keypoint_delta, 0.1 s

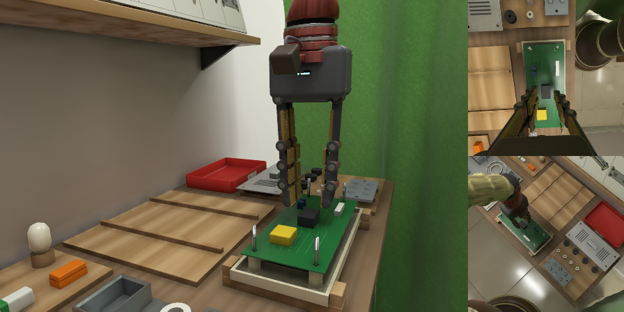R 96 145 423, 1 100 0, 88 -1 -47, 34. Camera 1056, -1 22 97, 100 3 0

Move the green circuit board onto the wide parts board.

R499507500500501500500501500
